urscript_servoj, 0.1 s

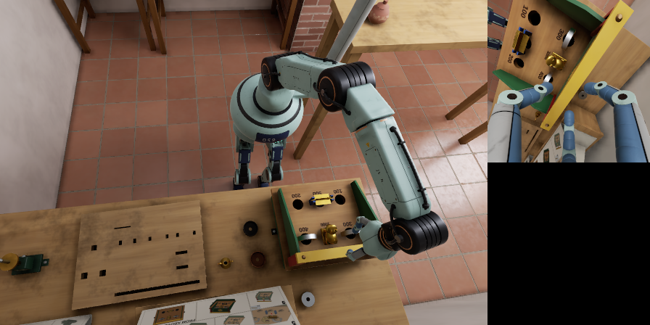R joints -11 39 58 1 80 11, 593 122 1102, -6 2 -100, 100 0 -6, 56, tips 0 -36 147, 31 18 147, -31 19 147. Torso joints 302. Base. Camera 664 -277 1870, -42 12 -90, 13 99 7
servoj([-0.1935, 0.6724, 1.0172, 0.0095, 1.4048, 0.1870])
rq_move(155)
set_thumb([0.000, -0.036, 0.147])
set_index([0.031, 0.018, 0.147])
set_middle([-0.031, 0.019, 0.147])
set_torso([0.302])
set_base([0.000, 0.000, 0.0000])

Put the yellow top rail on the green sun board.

servoj([-0.2054, 0.5594, 1.1658, 0.0090, 1.3758, 0.1988])
rq_move(156)
set_thumb([0.000, -0.037, 0.147])
set_middle([-0.030, 0.018, 0.146])
